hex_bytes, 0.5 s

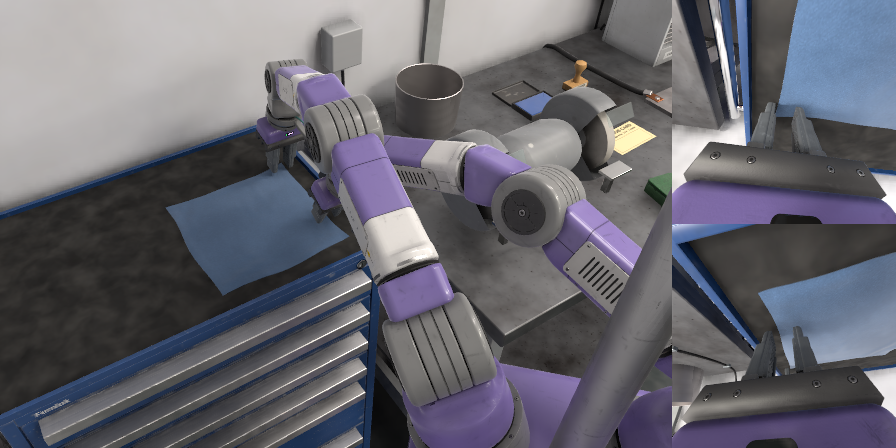R -20 821 894, -26 88 39, -85 -1 -53, 27. L -117 827 1051, -13 98 17, -85 -2 -53, 26. Camera 1808, 0 69 72, 100 0 0

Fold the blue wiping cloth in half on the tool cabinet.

81F800832800800800B7B8157EE87C800800800BA1
